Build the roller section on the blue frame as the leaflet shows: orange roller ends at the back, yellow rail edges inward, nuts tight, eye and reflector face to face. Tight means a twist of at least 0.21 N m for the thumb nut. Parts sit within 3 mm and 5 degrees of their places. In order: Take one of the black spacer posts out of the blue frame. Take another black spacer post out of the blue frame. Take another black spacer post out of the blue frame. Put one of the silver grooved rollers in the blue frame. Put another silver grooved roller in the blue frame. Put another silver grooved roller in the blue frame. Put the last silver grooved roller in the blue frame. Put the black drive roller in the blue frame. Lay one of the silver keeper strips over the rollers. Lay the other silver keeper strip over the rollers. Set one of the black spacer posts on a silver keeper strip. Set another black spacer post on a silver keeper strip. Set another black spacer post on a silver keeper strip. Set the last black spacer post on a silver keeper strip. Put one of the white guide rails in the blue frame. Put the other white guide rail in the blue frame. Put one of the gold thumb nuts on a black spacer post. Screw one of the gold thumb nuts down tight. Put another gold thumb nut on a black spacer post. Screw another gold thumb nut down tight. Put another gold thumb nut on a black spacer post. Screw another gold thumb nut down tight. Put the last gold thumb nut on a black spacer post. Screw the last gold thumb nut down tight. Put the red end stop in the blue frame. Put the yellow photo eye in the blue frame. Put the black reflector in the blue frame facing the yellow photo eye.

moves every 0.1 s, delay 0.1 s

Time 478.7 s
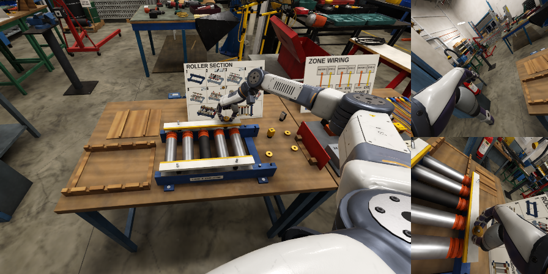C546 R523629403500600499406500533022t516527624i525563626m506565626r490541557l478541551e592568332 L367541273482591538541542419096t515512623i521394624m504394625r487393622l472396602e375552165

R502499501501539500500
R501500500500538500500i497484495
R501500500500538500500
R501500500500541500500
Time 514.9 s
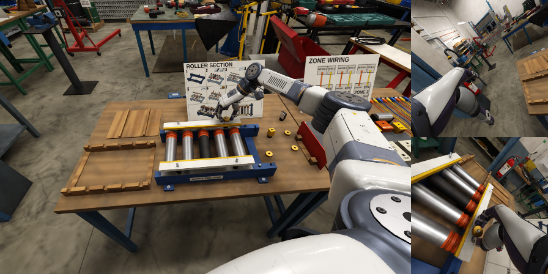C546 R523629403500600500400500492028t515525625i524568626m506569625r490540566l479539560e583570337 L367541273482591538541542419096t515512623i521394624m504394625r487393622l472396602e374552166

Ri500494500m500495500
Rt500507498i499497499m500498499
Rt502520495i499493497m500494497r500500498l500500498
Rt503530491i498489496m500490495r500500497
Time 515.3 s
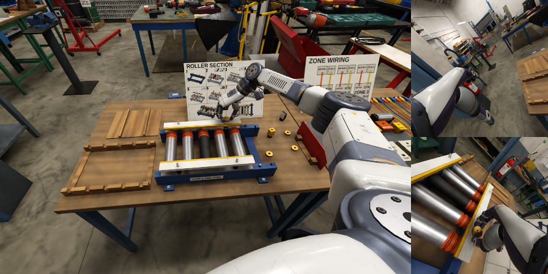C546 R523629403500600500400500491024t515525624i524564626m506565625r490540566l479539560e583570337 L367541273482591538541542419096t515512623i521394624m504394625r487393622l472396602e375552166

Rt503530490i498487496m500488495l501500497
Rt501520494i498491497m500491496r500500497
Rr500500497l501501498
R499500500l500500498
Rr500500497l500500498
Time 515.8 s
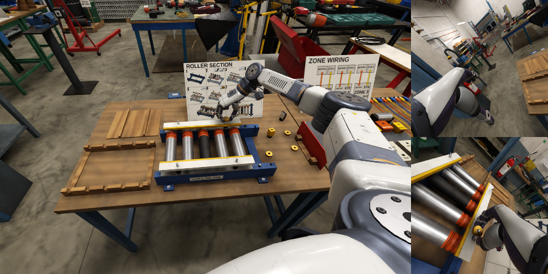C546 R523629403500600500400500492022t515528624i524564625m506566625r490540561l479540556e583570337 L367541273482591538541542419096t515512623i521394624m504394625r487393622l472396602e374552166

R498500500
Rr500501497l500501498
hold
Rt501523493i499490497m499490497l500501498
Rt502526491i499488496m499489495r499501498l500501498
Rt502528490i498487496m499487495
hold
Rm500488495r500502499
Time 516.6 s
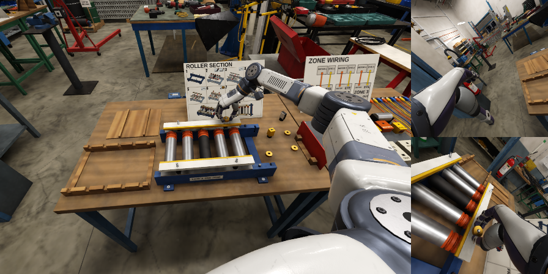C546 R523629403500600500400500492021t515528624i524563625m505565625r490541557l479541552e582570337 L367541273482591538541542419096t515512623i521394624m504394625r487393622l472396602e374552166

hold
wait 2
R499500500500505500500
R499500500500511500500
R499499500500519500500e518494492
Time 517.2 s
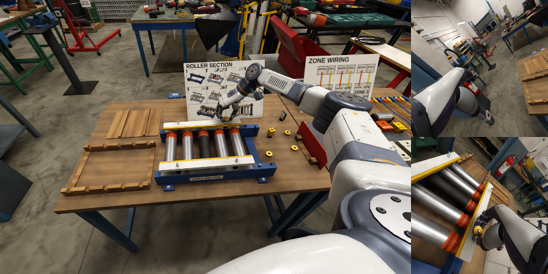C546 R523629402500600500400500496021t515528624i524563625m505565625r490543556l478541551e583570336 L367541273482591538541542419096t515512623i521394624m504394625r487393622l472396602e374552166

R499499500500524500500
R499499501500530500500t502525491i498490496m500490496
R500500501500534500500t501520493i499492497m500492497
R500499501501532501500t501520494
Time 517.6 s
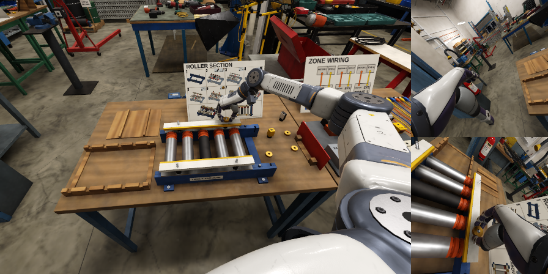C546 R523629402501600499405501530021t515528624i524563625m505565625r490543556l478541551e591568333 L367541273482591538541542419096t515512623i521394624m504394625r487393622l472396602e374552165

R500499501501527501500
R500499501500520500500
R500499501500515500500e504493498
hold
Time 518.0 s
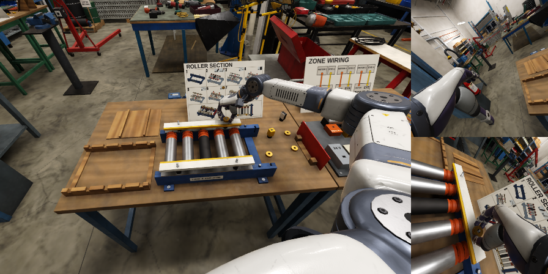C546 R523629403500600500419500558022t514528624i524563625m506566625r490543556l478541551e596565330 L367541273482591538541542419096t515512623i521394624m504394625r487393622l472396602e375552165

Rt503521493i498491497m500490496
R501500501500501500500t503524492i498490497m500489496
Rt503527490i498488496m500487495
Rt503528490i498487496
